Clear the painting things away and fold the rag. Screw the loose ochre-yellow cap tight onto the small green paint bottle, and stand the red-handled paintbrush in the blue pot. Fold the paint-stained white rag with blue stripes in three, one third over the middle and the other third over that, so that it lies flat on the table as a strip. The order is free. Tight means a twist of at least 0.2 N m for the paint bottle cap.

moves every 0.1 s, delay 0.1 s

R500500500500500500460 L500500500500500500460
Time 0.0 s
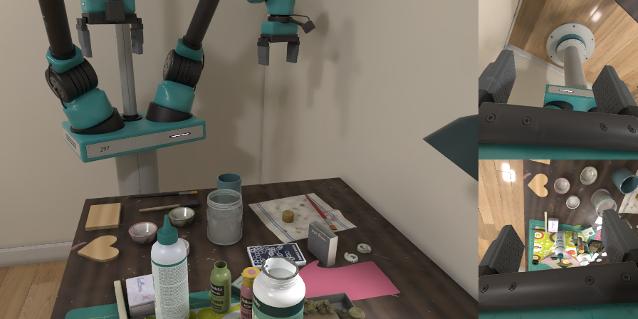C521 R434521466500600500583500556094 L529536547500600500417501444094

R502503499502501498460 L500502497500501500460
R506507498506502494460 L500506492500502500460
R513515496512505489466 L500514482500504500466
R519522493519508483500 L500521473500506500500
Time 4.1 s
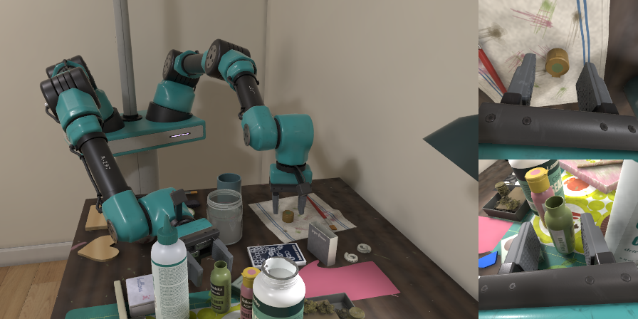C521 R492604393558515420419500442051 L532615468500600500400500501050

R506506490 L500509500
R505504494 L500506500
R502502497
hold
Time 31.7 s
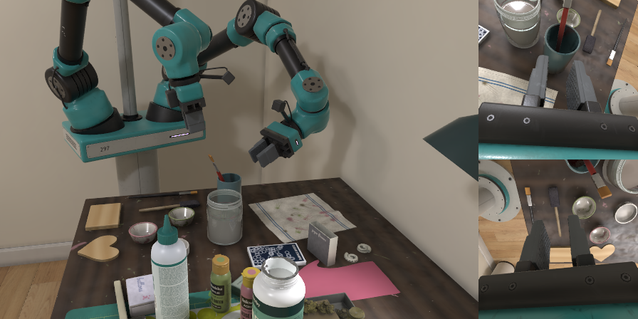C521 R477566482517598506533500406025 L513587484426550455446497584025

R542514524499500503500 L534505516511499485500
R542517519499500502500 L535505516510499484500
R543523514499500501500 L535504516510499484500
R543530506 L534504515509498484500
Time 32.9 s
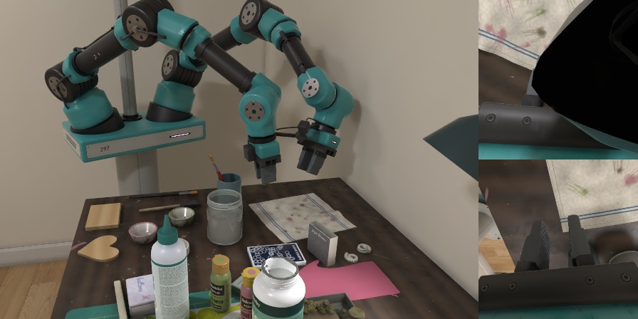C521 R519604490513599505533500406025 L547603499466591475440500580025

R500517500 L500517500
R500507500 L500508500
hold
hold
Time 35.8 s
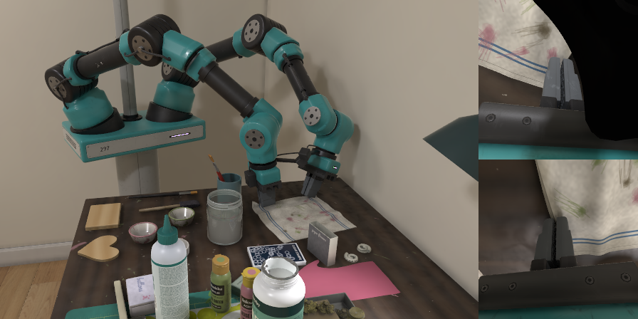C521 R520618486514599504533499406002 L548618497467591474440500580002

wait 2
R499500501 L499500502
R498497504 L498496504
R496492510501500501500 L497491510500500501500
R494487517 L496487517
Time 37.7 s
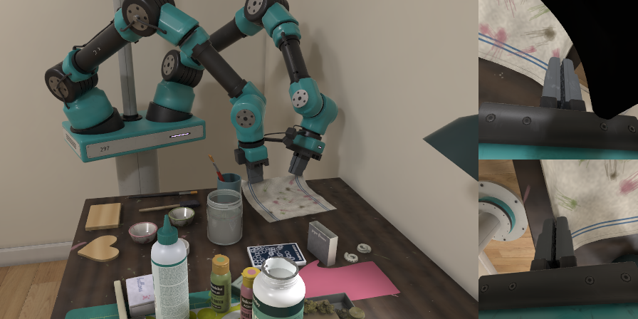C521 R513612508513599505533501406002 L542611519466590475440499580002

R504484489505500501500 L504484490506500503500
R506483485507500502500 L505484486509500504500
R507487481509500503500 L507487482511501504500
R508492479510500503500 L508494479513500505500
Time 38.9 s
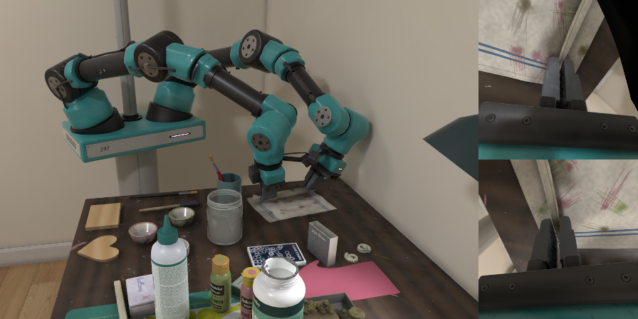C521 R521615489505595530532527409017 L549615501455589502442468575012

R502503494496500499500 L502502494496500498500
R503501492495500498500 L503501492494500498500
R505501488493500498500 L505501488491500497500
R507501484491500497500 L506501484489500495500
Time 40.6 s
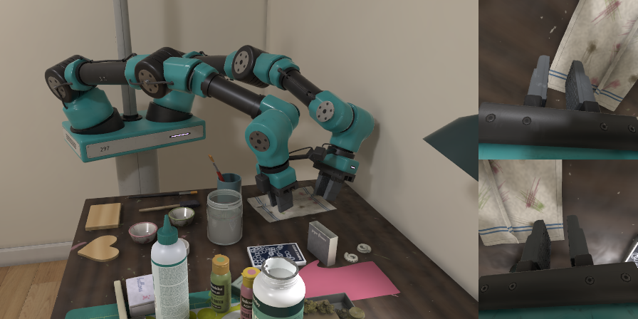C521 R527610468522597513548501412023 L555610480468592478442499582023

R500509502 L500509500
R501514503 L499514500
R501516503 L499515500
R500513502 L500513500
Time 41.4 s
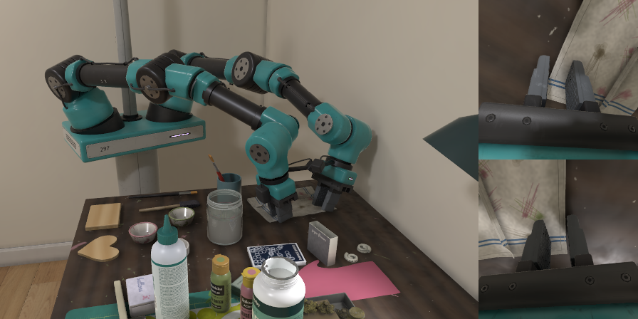C521 R527618469522597513548501412023 L555618480468592478442499582023

hold
hold
R500501500 L500501499
R500503501 L499503499
R501504501 L499504499
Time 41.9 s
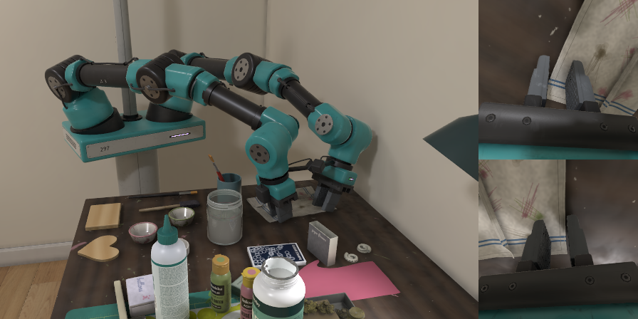C521 R527618469522597513548501412023 L555618479468592478442500582023

R501504501 L499504499
hold
hold
R500504502500500500477 L498503501500500500477
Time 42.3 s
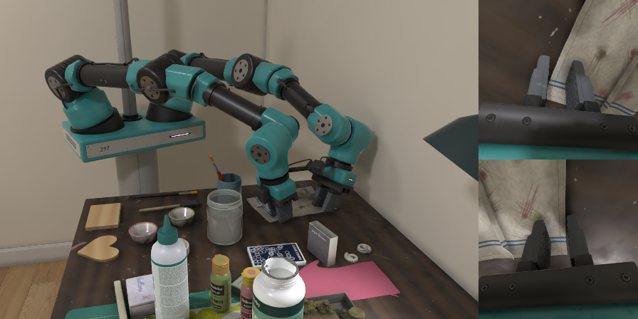C521 R528618469521597512548501412023 L555618479468592478442499582023

R498504504 L497503503
R497504505 L496503505
R497504506 L495503506
R498504505 L496503504
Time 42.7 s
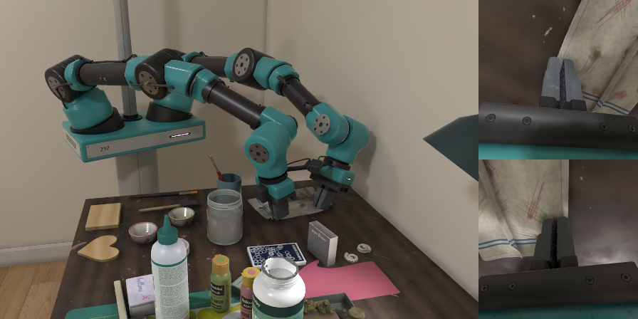C521 R527618471521597512548501412002 L553618481469592478442500582002

hold
hold
hold
R499497502 L499497502499500500500
R499489503500500499500 L499489503
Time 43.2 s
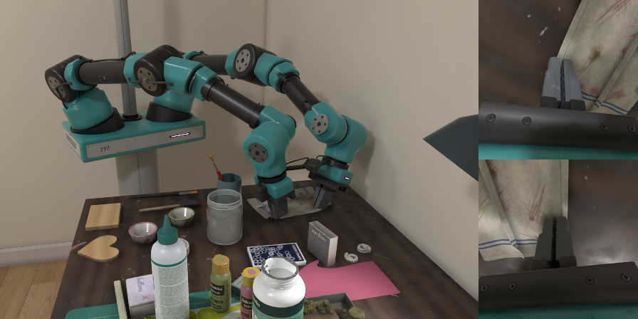C521 R526618472521597512548500412002 L553618482469592478442500582002

R499480504499499499500 L499480504498499499500
R498475505498499499500 L498476506496500498500
R496476511496500498500 L497475511492500496500
R493479516494500498500 L494478516488500495500
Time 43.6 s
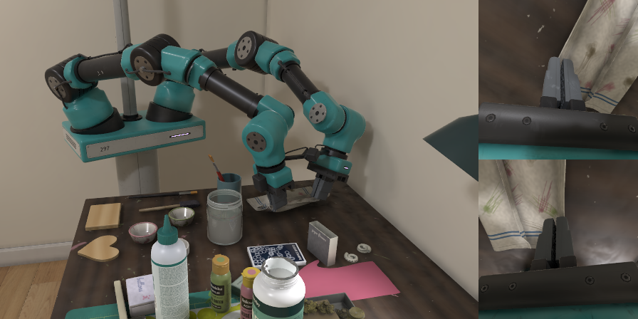C521 R526611473523597511549498413002 L552611483470592475442504581002

R491485520493500497500 L492484521485500494500
R490491523492500497500 L491490524484500494500
R490497522492500497500 L491497524484500494500
R491502522493500497500 L491503524485500494500
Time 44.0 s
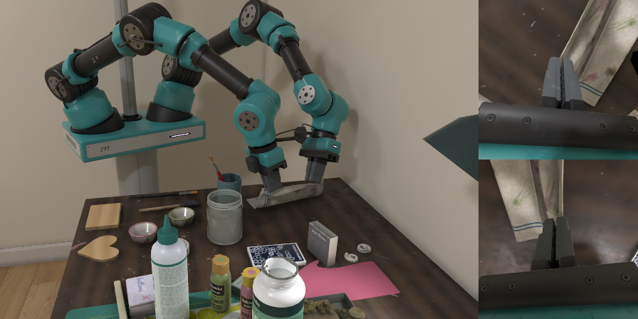C521 R522604482527596501548487413002 L549604492478587455443526578002

R491509522494500498500 L491509524488500495500
R492516521495500498500 L492514522492500496500
R493521516 L494520517495500498500
R495521511499500500517 L496521511498500499517
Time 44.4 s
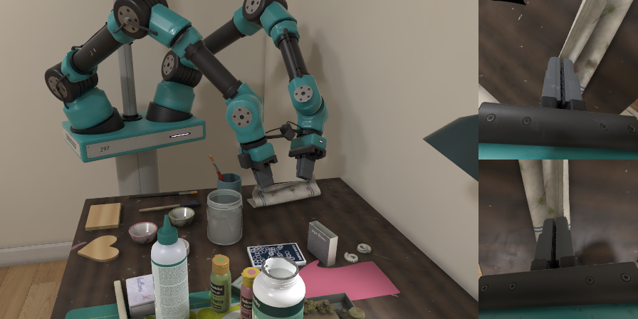C521 R519608491531595492547477415002 L545608502484578440446544572002

R497516507500500500500 L498516507
R498508505 L498508504
R498504504501500500500 L498504505502500501500
R497502506502500501500 L497503506504500502500
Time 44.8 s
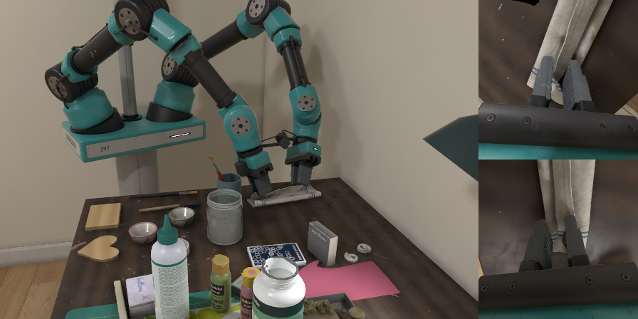C521 R517614495531595491547477415019 L544614505485577439446546571019

R496502508504500502500 L496503507509500504500
R496502510507500503500 L496503508515500507500
R496502512510500504500 L495503510521500509500
R496499513511500505521 L495501512523500509521
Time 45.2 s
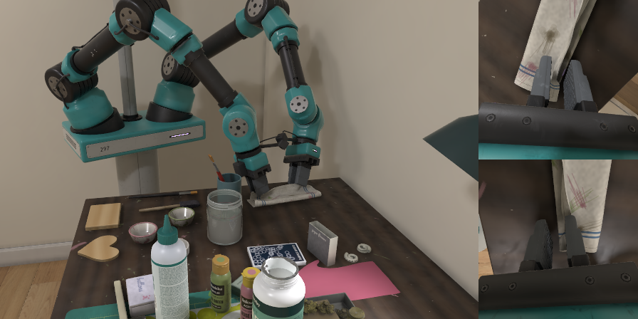C521 R515615498528596497548483414019 L542615508480584449444533576019

R496488512509500504500 L496489512518500506500
R496475512506500502500 L496475511511500504500
R496466510 L496466509
R496465508 L496465508
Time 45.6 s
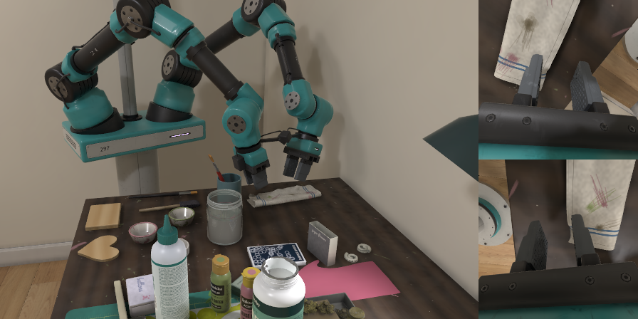C521 R513608504524597510548497412040 L540609514471592473442505581040

R497469506 L497469507
R498476505 L498476505
R499487503 L499487503
hold
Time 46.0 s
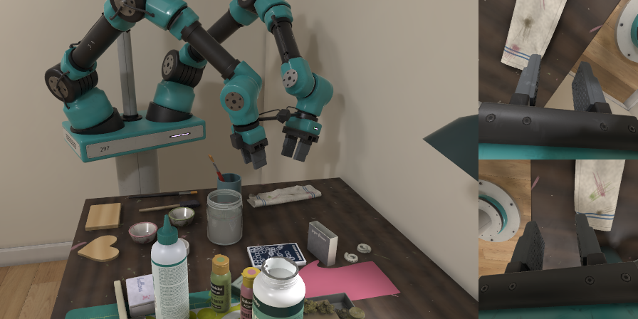C521 R512597507524597510548497412040 L539597517471592473442505581040

hold
hold
hold
hold
hold
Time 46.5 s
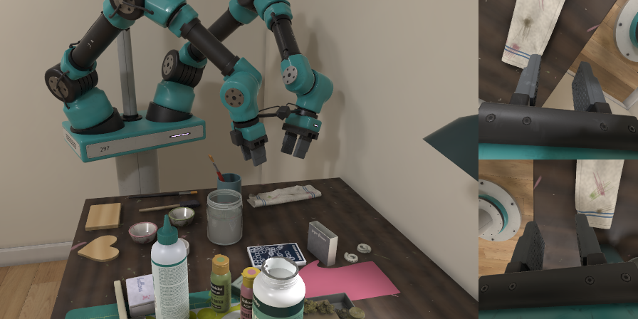C521 R512596507523597510548497412040 L539596517471592473442505581040

hold
hold
hold
hold
hold
hold
hold
hold
L500499500
hold
L500500500
done
